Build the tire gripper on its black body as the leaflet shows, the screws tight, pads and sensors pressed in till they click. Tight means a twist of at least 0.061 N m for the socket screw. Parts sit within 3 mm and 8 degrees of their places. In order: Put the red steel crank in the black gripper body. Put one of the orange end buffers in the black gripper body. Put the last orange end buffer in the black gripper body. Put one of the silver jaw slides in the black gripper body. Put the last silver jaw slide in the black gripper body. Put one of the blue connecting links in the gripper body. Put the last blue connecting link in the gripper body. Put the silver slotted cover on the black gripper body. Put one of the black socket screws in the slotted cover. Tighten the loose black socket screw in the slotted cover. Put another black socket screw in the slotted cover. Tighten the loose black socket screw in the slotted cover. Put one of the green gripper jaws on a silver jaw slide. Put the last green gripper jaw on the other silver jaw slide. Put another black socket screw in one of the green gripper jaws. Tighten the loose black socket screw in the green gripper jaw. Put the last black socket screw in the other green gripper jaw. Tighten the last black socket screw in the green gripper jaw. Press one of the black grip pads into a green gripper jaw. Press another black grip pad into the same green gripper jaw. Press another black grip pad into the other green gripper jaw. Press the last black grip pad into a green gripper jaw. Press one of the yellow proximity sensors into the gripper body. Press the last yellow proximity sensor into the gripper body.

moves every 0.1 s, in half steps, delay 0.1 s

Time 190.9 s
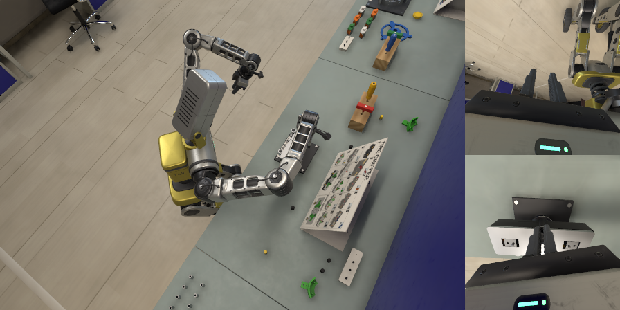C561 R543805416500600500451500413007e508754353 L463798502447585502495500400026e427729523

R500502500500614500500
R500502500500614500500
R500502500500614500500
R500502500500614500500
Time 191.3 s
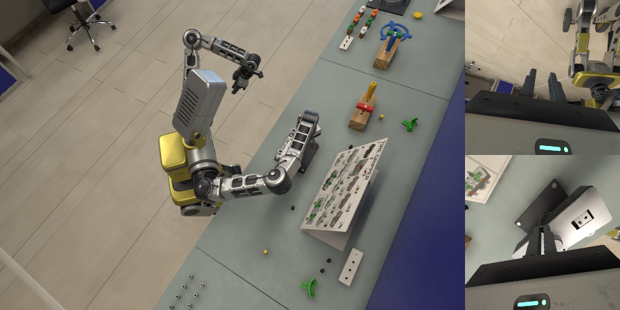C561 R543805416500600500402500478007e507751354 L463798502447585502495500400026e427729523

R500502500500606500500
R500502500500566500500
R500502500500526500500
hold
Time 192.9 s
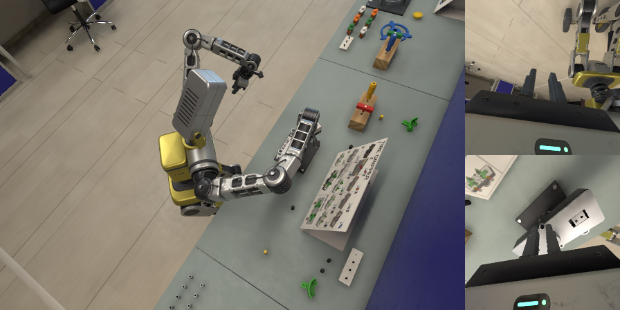C561 R543801416500600500423500436015e507751354 L463798502448585502495500400026e426729523

R500500500499382499500
R500500500500382500500
R500500500500384500500
R500502500500384500500e501504499
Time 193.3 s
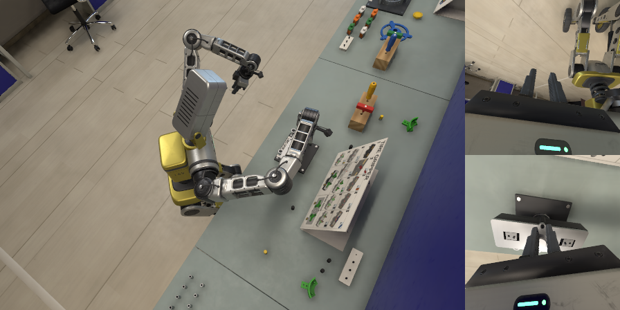C561 R543801416500600500499500400015e508754354 L463798502447585502495500400026e426729523

R500500500500382500500
R500500500500382500500
R500500500500384500500
R500500500500384500500
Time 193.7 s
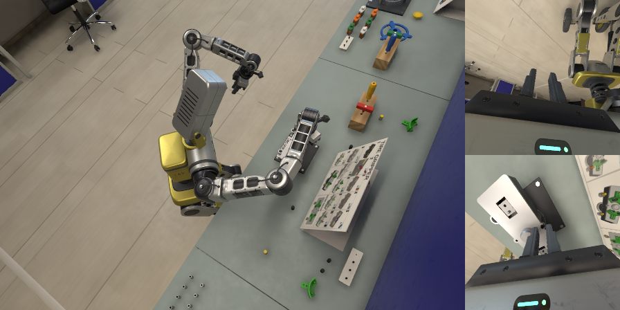C561 R543801416500600500576500435015e508756354 L463798502447585502495500400026e427729523

R500500500500382500500
R500500500500382500500
R500500500500384500500
R500500500500384500500
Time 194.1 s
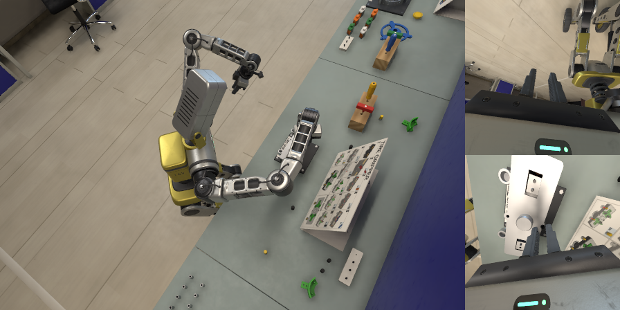C561 R543801416500600500599500515015e509758354 L463798502447585502495500400026e427729523

R500500500499382499500
R500500500499382499500
R500500500499384501500
R500500500499384501500
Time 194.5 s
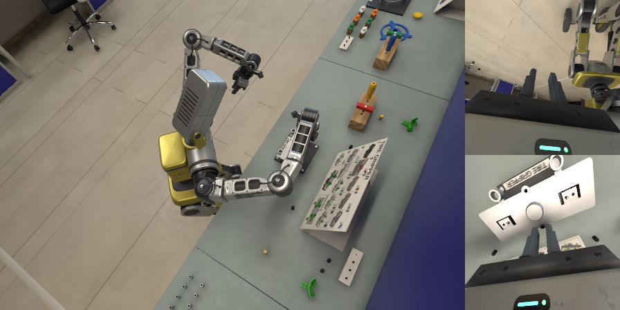C561 R543801416500600500553500585015e509760354 L463798502447585502495500400026e427729523

R500500500500382500500e500500500
R500502500500382500500
R500500500500384500500
R500500500499390501500
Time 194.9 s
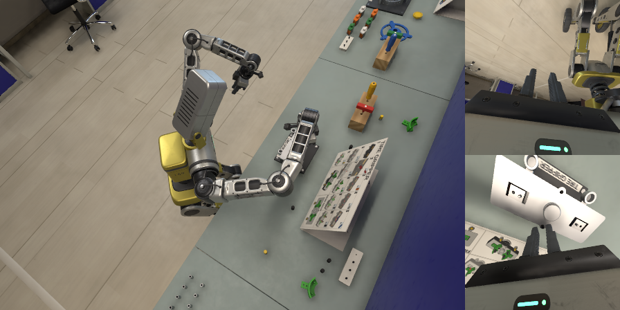C561 R543801416500600500470500595015e510761354 L463798502447585502495500400026e426729523

R500500500500430500500
R500502500500474500500
R500514500
R500526500
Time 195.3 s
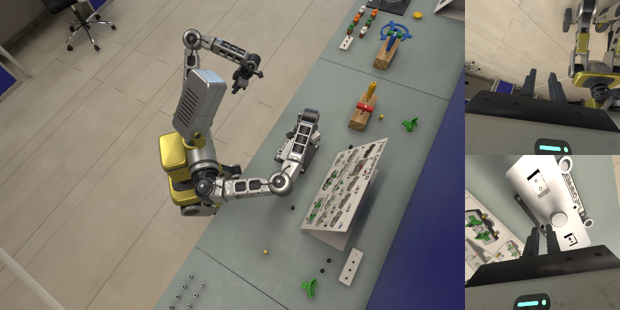C561 R543802416500600500442500581015e510762354 L463798502448585502495500400026e426729523

R501522499
R500512500
hold
R500502500500500500485
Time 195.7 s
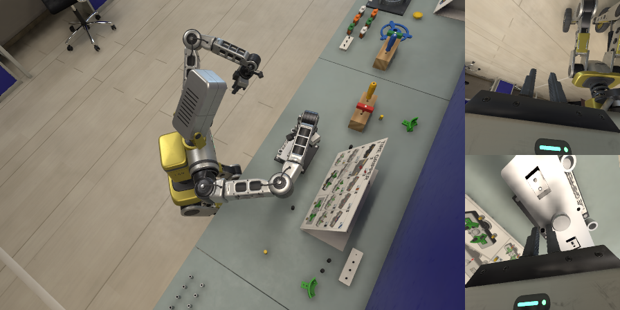C561 R543805416500600500442500581015e510764353 L463798502448585502495500400026e426729523

hold
hold
hold
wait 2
R500502500500546500500
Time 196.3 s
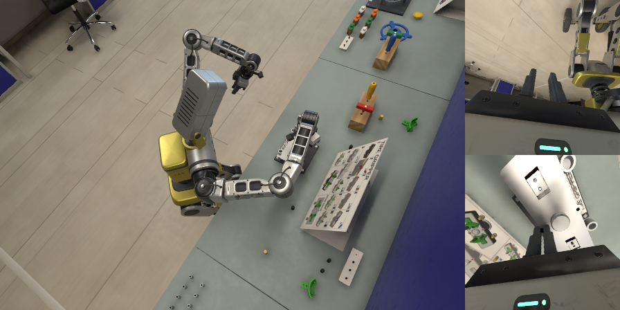C561 R543805416500600500442500581007e510764353 L463798502448585502495500400026e426729523

R500502500500592500500
R500502500500612500500
R500502500500612500500
R500502500500612500500
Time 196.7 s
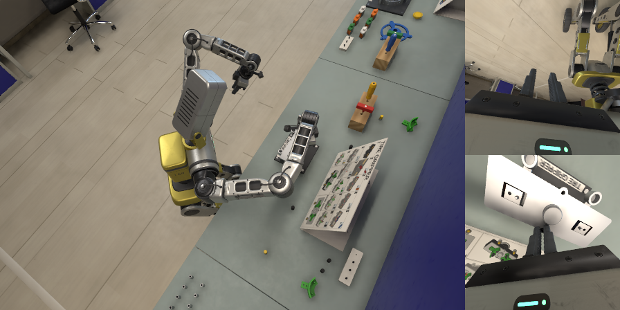C561 R543805416500600500512500599007e510763354 L463798502447585502495500400026e426729523

R500502500501614499500
R500502500501614499500e499486499
R500502500500612500500
R500502500500612500500
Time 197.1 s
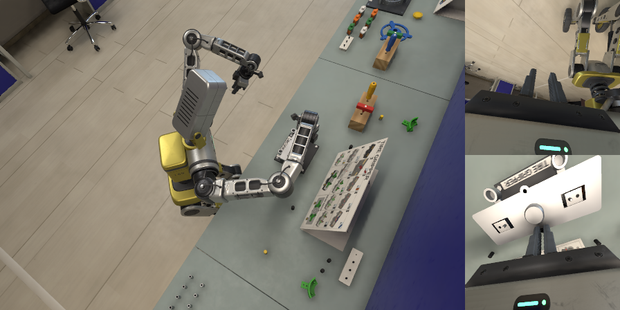C561 R543805416500600500581500558007e510761353 L463798502448585502495500400026e427729523

R500502500501612499500
R500502500501612499500
R500502500500614500500
R500502500500614500500
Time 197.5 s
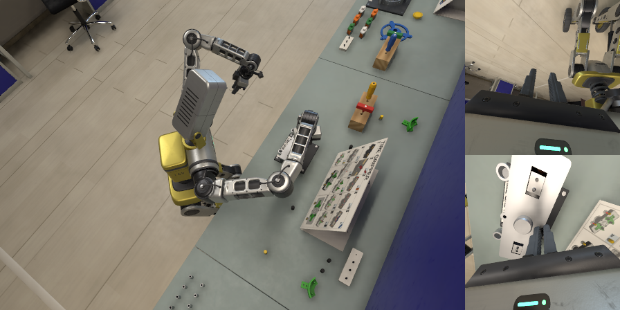C561 R543805416500600500598500479007e509760353 L463798502447585502495500400026e427729523

R500502500500612500500
R500502500500612500500
R500502500500614500500
R500502500500614500500
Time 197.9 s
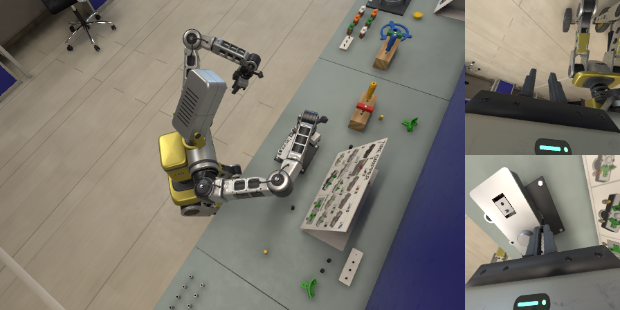C561 R543805416500600500551500414007e509758353 L463798502447585502495500400026e427729523

R500502500500614500500e496484501
R500502500500614500500
R500502500500612500500
R501502499500612500500
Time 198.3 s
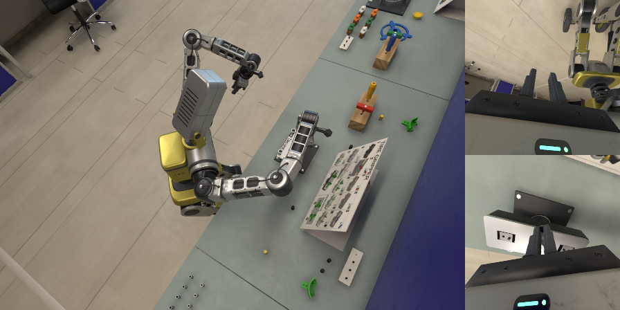C561 R543805416500600500470500404007e508755353 L462798502448585502495500400026e427729523

R501502499500614500500
R501502499500614500500
R500502500500614500500
R500502500500614500500
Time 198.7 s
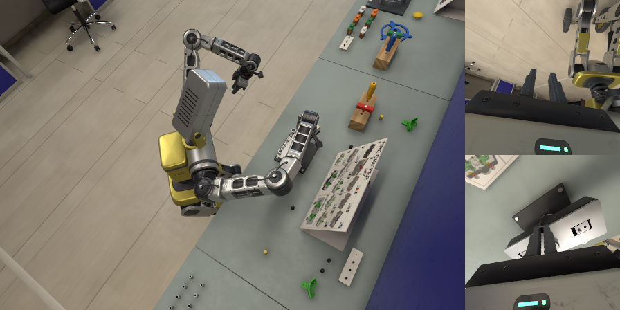C561 R543805416500600500410500457007e508753353 L463798502448585502495500400026e427729523

R500502500500606500500
R500502500500566500500
R500502500500526500500
hold
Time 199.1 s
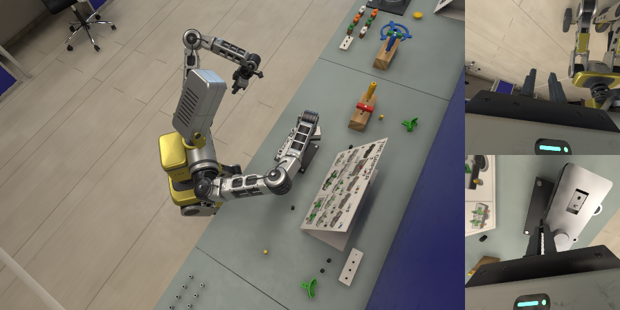C561 R543805416500600500400500507007e507752354 L463798502448585502495500400026e427729523

hold
R500502500500498500515
R500502500500498500508
hold
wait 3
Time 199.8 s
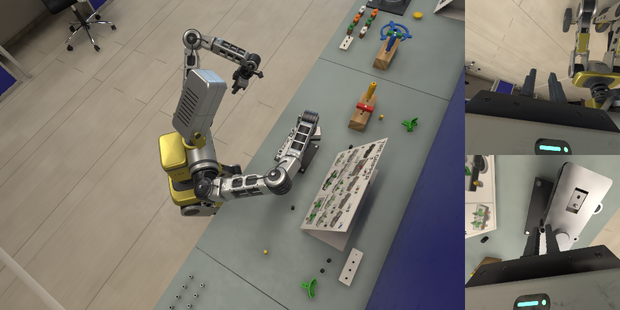C561 R543805416500600500400500507014e507752354 L463798502447585502495500400026e427729523

R500498500
R500482500
R499466501
R499472501
hold
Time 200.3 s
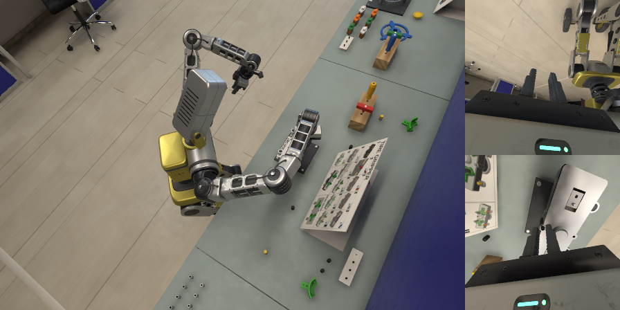C561 R543800416500600500400500507015e506750354 L463798502447585502495500400026e427729523

hold
hold
R500480500
R500464500500500500511
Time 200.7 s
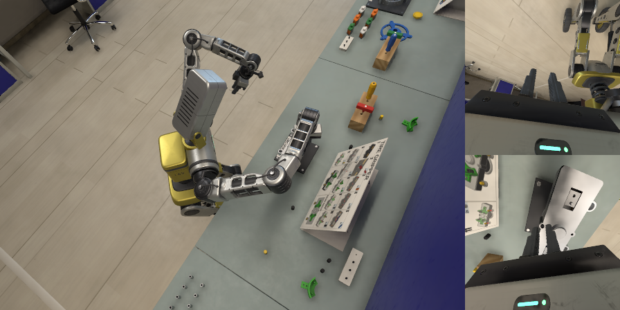C561 R543799416500600500400500507015e506749354 L463798502447585502495500400026e427729523

R500470500
hold
hold
hold
hold
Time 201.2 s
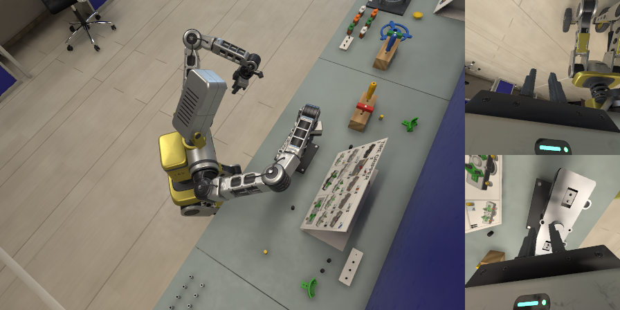C561 R543795416500600500400500507026e506748355 L463798502447585502495500400026e427729523

hold
R506496495499498499500
R512490484500494497500
R520484471499490496500
R527478459497484494500e492486480
R535470446496480493500e490484474
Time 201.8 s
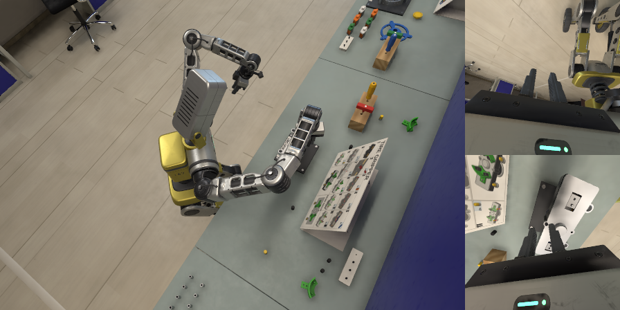C561 R546792412503600499400503501026e505746352 L463798502447585502495500400026e427729523

R540464434498476491500e489486467
R542460421495474491500e486486461
R539456410493470490500e485484457
R538450400492468491500e481486452
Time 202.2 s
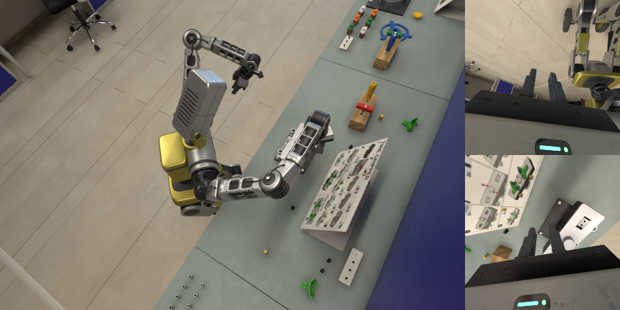C561 R555784397509600497402509482026e502743344 L463798502447585502495500400026e427729523

R534450390490466493500e479488451
R529450384490464493500e477488448
R522450379489462494500e474490448
R515452375487462495500e472492449
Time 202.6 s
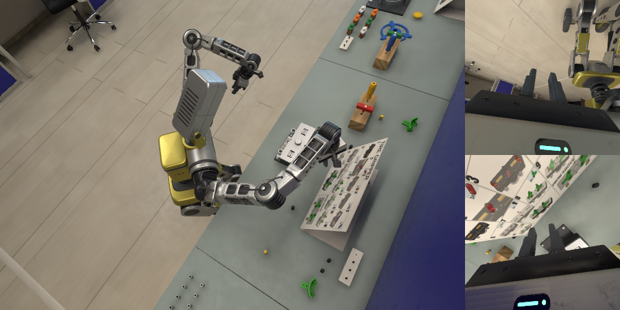C561 R562774373516599495410512457026e497741333 L463798502447585502495500400026e427729523

R508456373489462497500e471496448
R498462374489464500500e472500449
R491468378489464500500e471500451
R487474385490466501500e469500455
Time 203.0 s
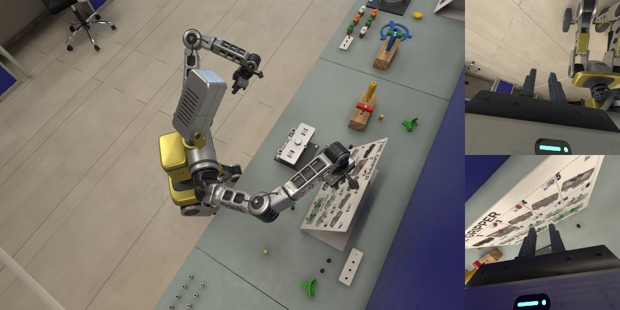C561 R562764342520598491428509431026e491741322 L463798502447585502495500400026e426729523

R482478392491468502500
R479484400493470504500
R477490413493472504500
R478494425494474503500
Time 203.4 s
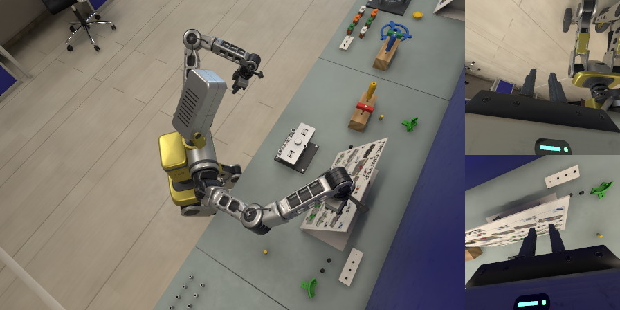C561 R558761323520598491443504418026e485742314 L463798502447585502495500400026e426729523

R479496438496478504500
R481498450497484503500
R486498464499488501500
R492500477499492501500
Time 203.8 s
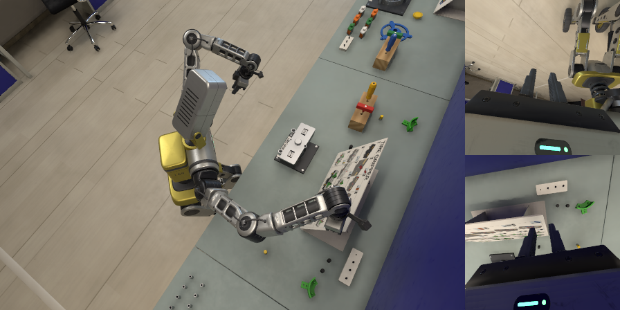C561 R554760310519598491456501410026e482743309 L463798502447585502495500400026e426729523

R498500489
hold
hold
hold
